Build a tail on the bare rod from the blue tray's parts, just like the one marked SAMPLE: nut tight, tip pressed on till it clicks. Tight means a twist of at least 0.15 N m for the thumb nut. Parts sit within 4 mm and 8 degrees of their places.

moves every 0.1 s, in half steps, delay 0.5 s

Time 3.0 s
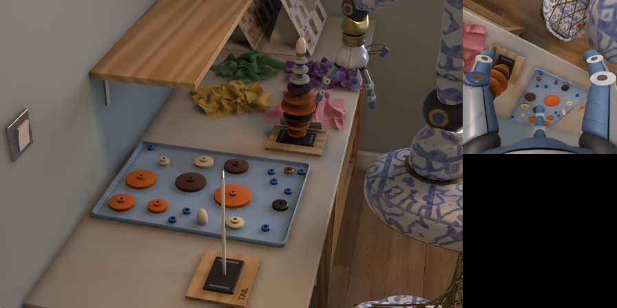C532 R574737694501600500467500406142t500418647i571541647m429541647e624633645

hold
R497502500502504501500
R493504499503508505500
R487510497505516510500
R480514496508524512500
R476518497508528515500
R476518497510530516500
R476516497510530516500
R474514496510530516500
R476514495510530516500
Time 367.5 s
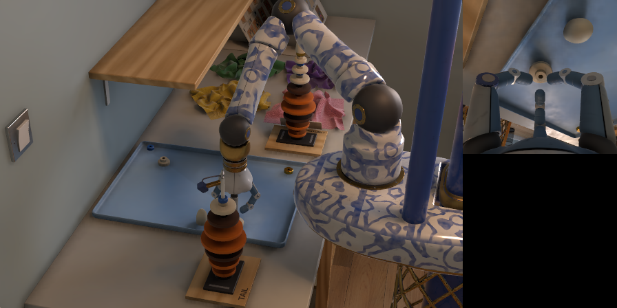C532 R497788631499600500508500600026t500479632i518510633m482510633e532672681

R502510501
R500510503
R502510501
R501510498
R501508498
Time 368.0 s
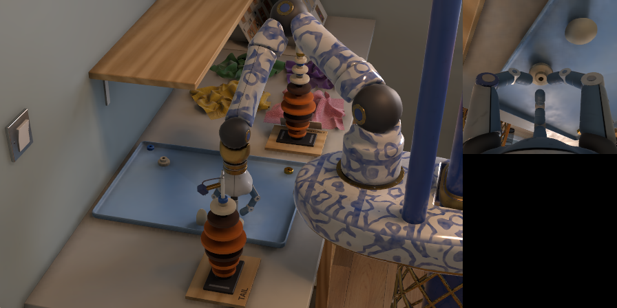C532 R497790630499600500508500600026t500479632i518510633m482510633e531674681

R502508501
R499508502
R497508500
R497506500
R500498500t500500501m499500501
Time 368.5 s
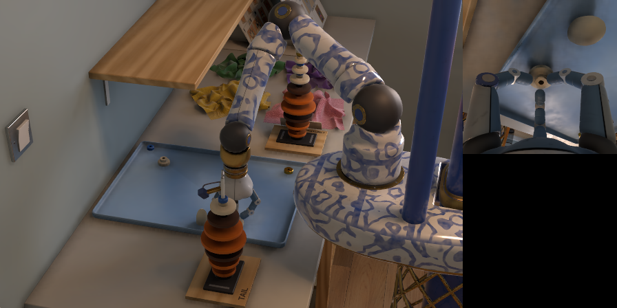C532 R497793630499600500508500600026t500479632i518510633m482510633e530675681

hold
hold
hold
hold
hold
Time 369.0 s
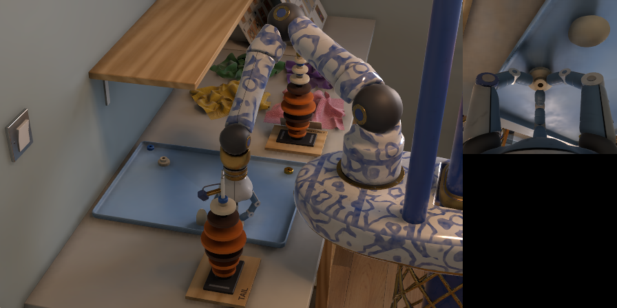C532 R497794631499600500508500600026t500479632i518510632m482510632e529676681

Rt500505500i496498500m504498500
hold
R500502500t500505500i496498500m505498500
Rt500504500i498499500m505497500
Rt500500499i498499499m502499499
Rt500502497i494497496m505497496
R499500502t500505496i491495494m508495494
Ri491495494m508495494
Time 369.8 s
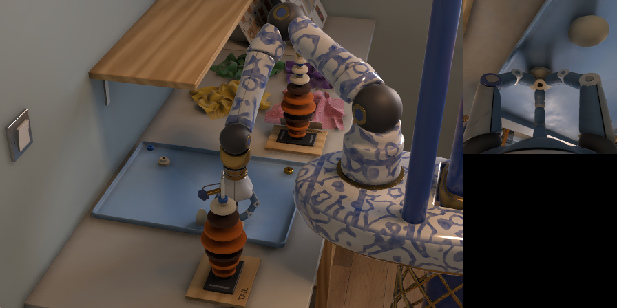C532 R497794631499600500508500600019t500483633i516509633m485509633e529676681

R500500500
hold
hold
R500500500
hold
hold
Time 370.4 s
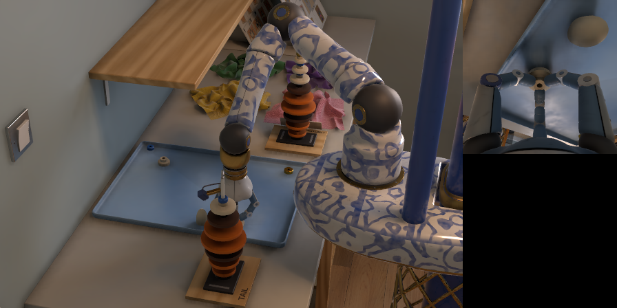C532 R497794631499600500508500600016t500484632i514508632m486508632e529676681

R500494500
R502488501
R503480500
R503476497
R505472497
R507470498i493495496
